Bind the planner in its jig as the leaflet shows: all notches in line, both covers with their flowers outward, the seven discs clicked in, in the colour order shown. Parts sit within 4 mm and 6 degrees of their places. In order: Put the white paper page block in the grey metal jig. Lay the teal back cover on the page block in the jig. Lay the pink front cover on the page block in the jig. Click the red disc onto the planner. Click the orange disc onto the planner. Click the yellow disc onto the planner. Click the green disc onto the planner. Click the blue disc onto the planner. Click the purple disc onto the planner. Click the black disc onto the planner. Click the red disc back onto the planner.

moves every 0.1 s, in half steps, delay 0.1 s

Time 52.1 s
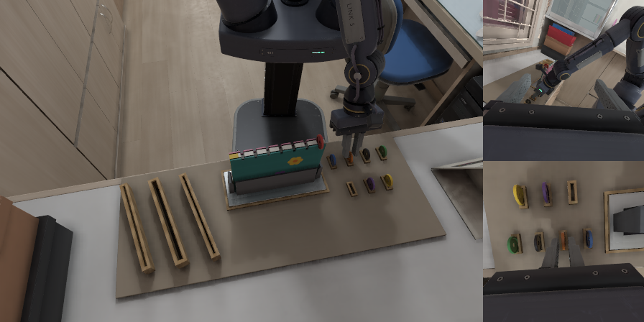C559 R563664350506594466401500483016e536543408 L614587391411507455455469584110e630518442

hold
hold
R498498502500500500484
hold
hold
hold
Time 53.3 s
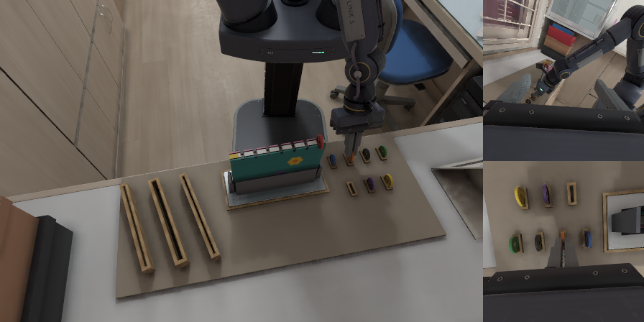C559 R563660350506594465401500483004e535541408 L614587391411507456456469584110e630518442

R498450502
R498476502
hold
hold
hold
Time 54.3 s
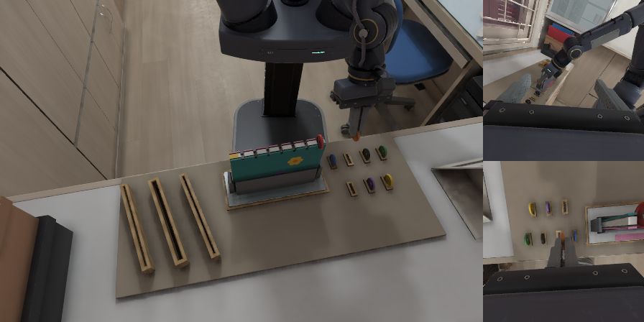C559 R558636349506594465402500483004e524527414 L614587391411507456456469584110e630518442

R432416479502500500500
R418434472502500500500
R410454468
R407476464
R416498468502500500500
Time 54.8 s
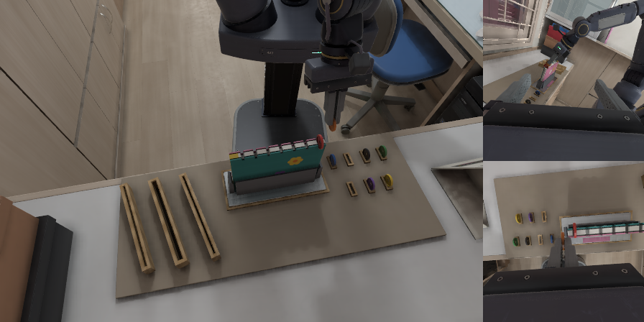C559 R538618341506594467402500483004e503517415 L614587391411507456456469584110e630518442

R442518478
R471530488
R492524499
hold
R498500502
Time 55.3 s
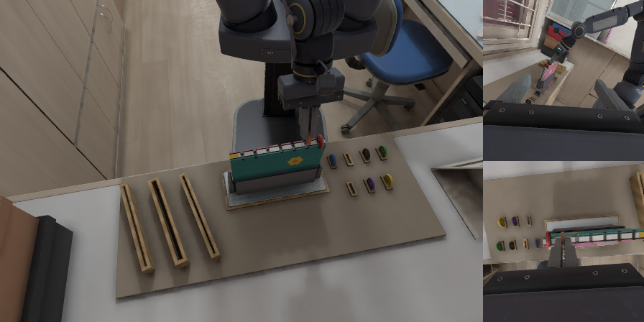C559 R528623337506595468402500483004e496518410 L615587391411507455456469584110e630518442

hold
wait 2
R498506504
R498512506
R498518504
R500518504
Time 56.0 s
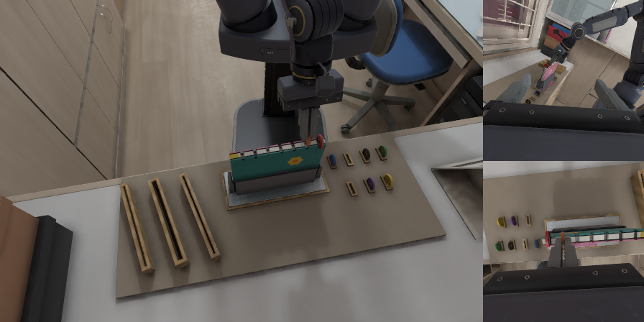C559 R528625337506595468402500483004e497518410 L614587391411507455456469584110e630518442

R500516502
R498514502
R498508502
hold
R498498502
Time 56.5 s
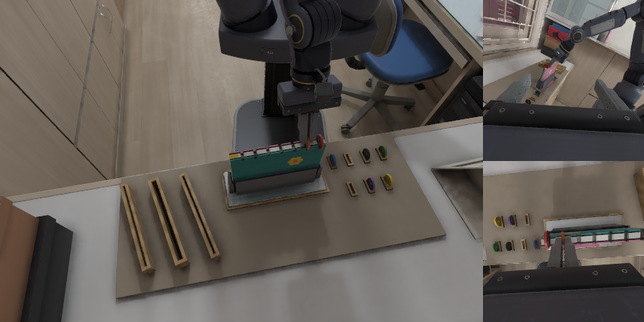C559 R528628338506594468402500483004e498520409 L614587391411507455455469584110e630518442

R498490502
R498488502
R498490502
hold
hold
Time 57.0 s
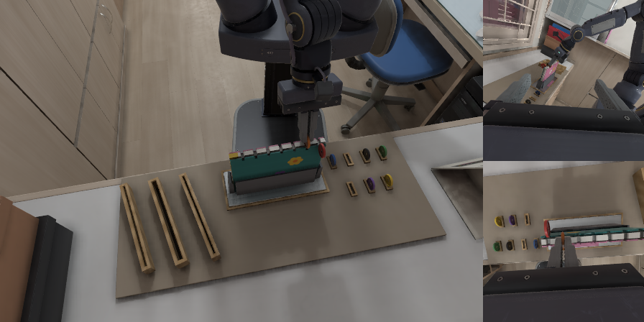C559 R528627338506595468402500483004e498519409 L614587391411507456456469584110e630518442

hold
R498504502
R498508502
R498506502
hold
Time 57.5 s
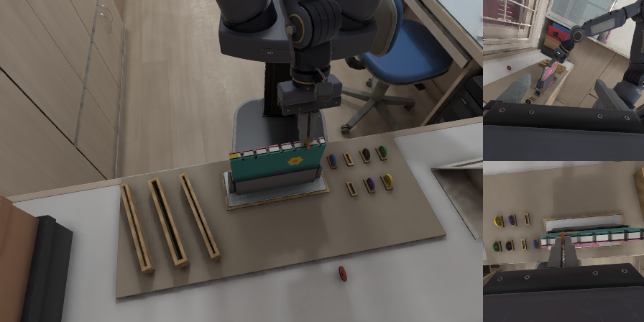C559 R528628337506595468402500483004e498520409 L614587391411507455455469584110e630518442

hold
hold
R498502502500500500515
R498502502500500500512
hold
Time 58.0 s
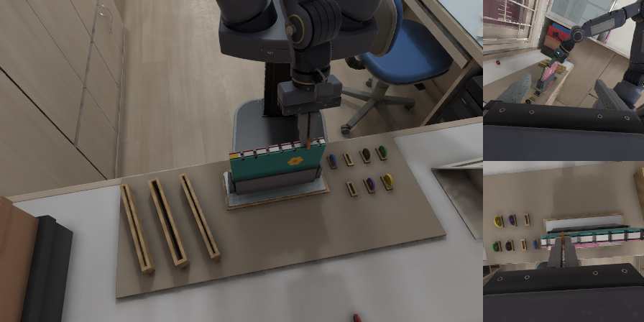C559 R528628338506595468402500483004e498520409 L614587391411507455455469584110e630518442

hold
hold
hold
R500480502
R504448502498500500500
